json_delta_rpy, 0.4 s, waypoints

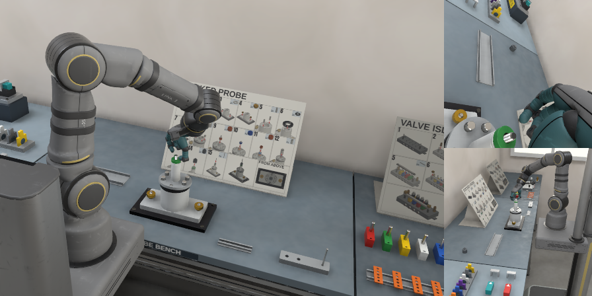R 342 -115 1029, 1 -1 -100, 65 76 0, 21, tips 13 16 91, 14 63 92, 5 37 62. Base. Camera -560 -429 1592, 86 18 -48, 26 -96 9

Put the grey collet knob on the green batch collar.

{"arm": {"position": {"x": 0.0, "y": -0.9, "z": 19.9}, "rotation": {"roll": 0.0, "pitch": 0.0, "yaw": 0.1}, "grip": 0.27, "thumb": {"thumb_x": 0.0, "thumb_y": 0.1, "thumb_z": 0.0}, "index": {"index_x": 0.0, "index_y": 0.1, "index_z": -0.1}, "middle": {"middle_x": 0.0, "middle_y": 0.4, "middle_z": -0.4}}, "base": {"forward": 0.0, "left": 0.2, "turn_left": 0.0}}
